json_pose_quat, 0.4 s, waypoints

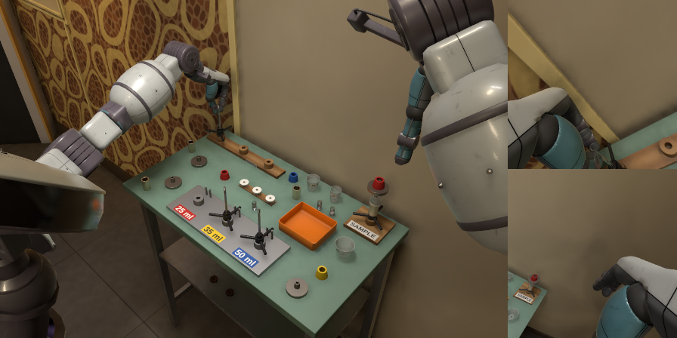R 679 -143 544, 0 0 -100, 100 0 0, 119, tips 21 -13 152, 30 130 154, 6 130 155. L 869 681 144, -1 -1 -100, -98 -18 1, 0, tips 21 -45 153, 25 -66 155, 9 -54 83. Base. Camera 120 -386 934, 50 59 -63, 75 -66 -2
{"right": {"position": [0.679, -0.143, 0.544], "rotation": [0.001, -0.707, -0.707, 0.001], "gripper": 0.119, "thumb": [0.021, -0.013, 0.152], "index": [0.030, 0.130, 0.154], "middle": [0.006, 0.130, 0.155]}, "left": {"position": [0.869, 0.681, 0.144], "rotation": [0.006, 0.767, -0.642, -0.001], "gripper": 0.000, "thumb": [0.021, -0.045, 0.153], "index": [0.025, -0.066, 0.155], "middle": [0.009, -0.054, 0.083]}, "base": [0.000, 0.000, 0.000]}

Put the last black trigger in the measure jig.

{"right": {"position": [0.678, -0.143, 0.544]}, "left": {"position": [0.825, 0.645, 0.187], "rotation": [0.007, 0.767, -0.642, -0.001], "thumb": [0.022, -0.052, 0.151], "index": [0.026, -0.058, 0.153], "middle": [0.009, -0.054, 0.080]}}
